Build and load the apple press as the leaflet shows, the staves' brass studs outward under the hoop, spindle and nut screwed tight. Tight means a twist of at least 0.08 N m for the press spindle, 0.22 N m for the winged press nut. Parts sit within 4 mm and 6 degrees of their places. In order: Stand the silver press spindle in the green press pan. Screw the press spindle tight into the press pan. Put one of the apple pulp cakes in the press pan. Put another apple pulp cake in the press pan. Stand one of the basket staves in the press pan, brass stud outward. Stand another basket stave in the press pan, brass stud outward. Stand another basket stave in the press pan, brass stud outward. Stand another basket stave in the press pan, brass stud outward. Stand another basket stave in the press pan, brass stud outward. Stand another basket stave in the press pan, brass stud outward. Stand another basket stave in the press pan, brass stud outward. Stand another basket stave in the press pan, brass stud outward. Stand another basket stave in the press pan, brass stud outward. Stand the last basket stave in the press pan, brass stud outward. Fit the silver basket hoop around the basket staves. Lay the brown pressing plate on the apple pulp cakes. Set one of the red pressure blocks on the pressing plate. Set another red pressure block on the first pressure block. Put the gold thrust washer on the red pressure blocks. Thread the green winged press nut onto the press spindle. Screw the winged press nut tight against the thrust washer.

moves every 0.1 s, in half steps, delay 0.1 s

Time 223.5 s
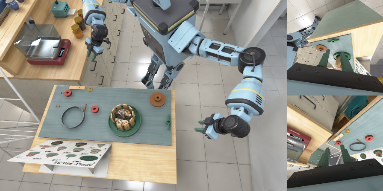C562 R402704419450583478571526435034e404637497 L568703313456587523449497414034e620646376

B500499583
B500500584
L501500501 B500500584
B500499585
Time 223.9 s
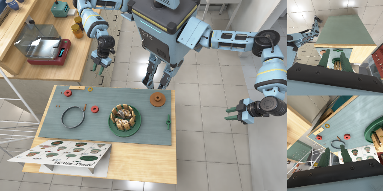C562 R423704387458583464587526458034e403637467 L612703333452587509476497403034e642646405

B501499586
B501499586
B500499585
B500499584
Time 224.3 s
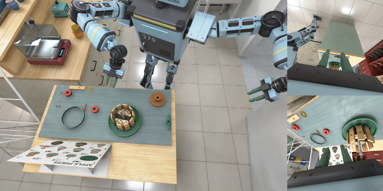C562 R445704367467583456594526479034e409637437 L641703358451587498498497400034e656646439

B500500583
B500500582
B501499580
B501499577
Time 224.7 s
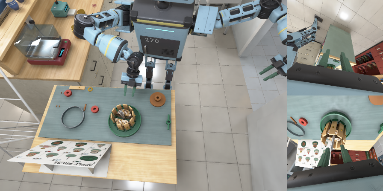C562 R475704352479583449596526503034e422637410 L667703392453587486524497403034e660646473

B500499575
B500499572
B500500569
B500500565
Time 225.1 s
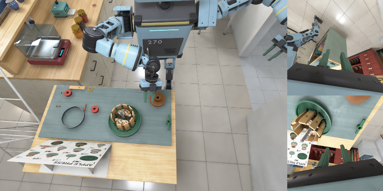C562 R503704345491583446593526525034e438637390 L682703427457587476545497411034e657646504

B500499562
B501499558
B501500554
B500500549
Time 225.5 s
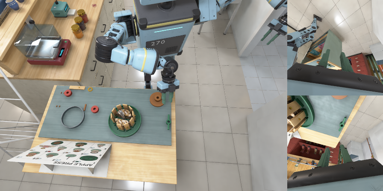C562 R530704344502583445586526543034e455637377 L688703461463587468562497422034e650646528

B500500544
B500499540
B500499535
B500500529
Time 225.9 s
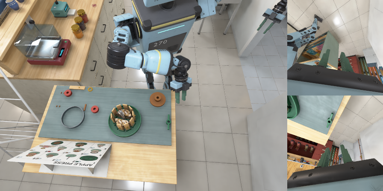C562 R545704346509583445581526553034e467637369 L689703480467587464570497429034e642646544

B500500524
B500500519
B500500513
B500500508
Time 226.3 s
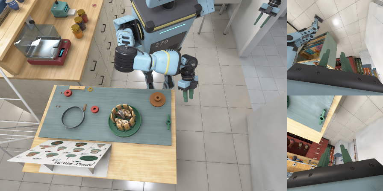C562 R553704348512583446577526558034e473637367 L688703491469587462575497434034e638646551

hold
hold
R487488485503500503512
R468476470504498504500
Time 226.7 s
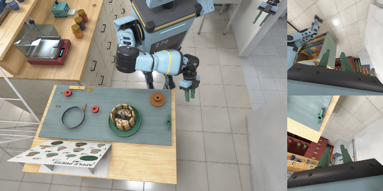C562 R554704348513584447576526559034e473637366 L688703493470587461576497435034e637646552

R432478472507496507500
R402490483508496512500e411498502
R383500498509496513500e398500508
R376508509509496513500e392508514
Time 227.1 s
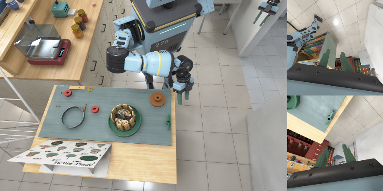C562 R538700343508587451573528562046e455637367 L688703493470587461576497435034e637646552

R374516516510496515500e396516518
R376520520510496515500e394520525
R375524523510496515500e395532529
R377522524510494515500e394536538
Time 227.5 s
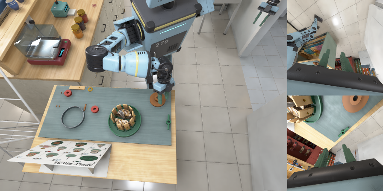C562 R507704347500591459567531567046e431642372 L688703493470587461576497435034e637646552

R377526527510494515500e400544544
R379526530510496515500e402556550
R381528531512496516500e408576556
R378528531510496518500
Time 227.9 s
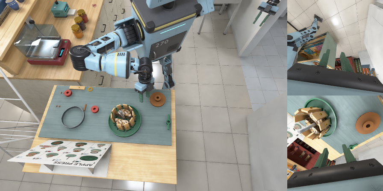C562 R481710354492594466561531573046e409655383 L688703493470587461576497435034e637646552

R376530533510496518500
R379532536512494519500
R382532536512494519500
R380532537512494519500
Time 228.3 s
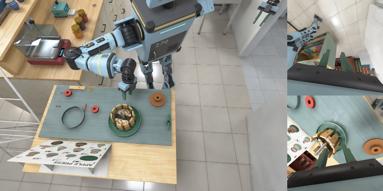C562 R455717362482595473553532578046e392674402 L688703493470587461576497435034e637646552

R379534538514494519500e456556607
R380534540514494522500e464518610
R381534541516494524500e468490609
R381534541516494524500e476468605
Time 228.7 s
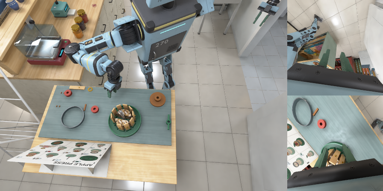C562 R432723369472594481546531583046e384681426 L688703493470587461576497435034e637646552

R380538546517492525500e488464594
R384530544515492526500e492472585
R385540549518490529500e499476571
R388542552521490530500e502474560
